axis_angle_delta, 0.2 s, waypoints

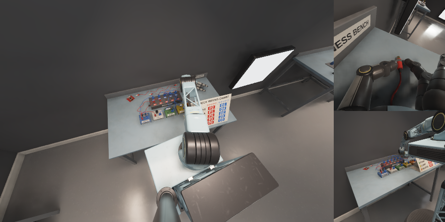R 805 -627 858, -2 -88 -47, -96 -11 25, 20, tips 0 9 162, 30 126 155, 0 53 180, -30 125 156. Camera 3 176 1890, 49 -21 -85, -40 -92 0

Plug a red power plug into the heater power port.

position: 0.1 0.3 0.2; rotation: -0.07 -0.62 0.78 0.5; gripper: 2.1; thumb: 0.0 -0.1 0.0; index: 0.0 0.0 0.0; middle: 0.0 0.0 0.0; ring: 0.0 0.2 -0.2
